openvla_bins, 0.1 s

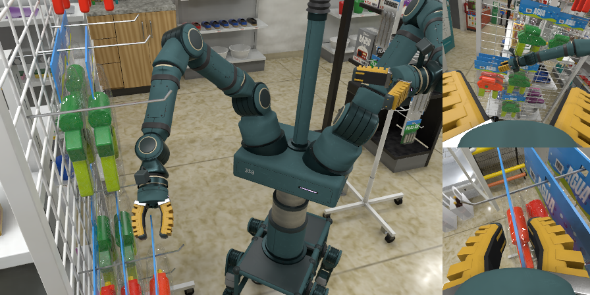R -150 188 826, 8 92 -39, -100 5 -7, 30. L 316 -128 808, -97 19 -16, -24 -58 78, 87. Camera 1789, 0 -83 -56

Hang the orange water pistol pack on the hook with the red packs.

130 118 128 128 133 132 82 128 128 128 128 128 128 254
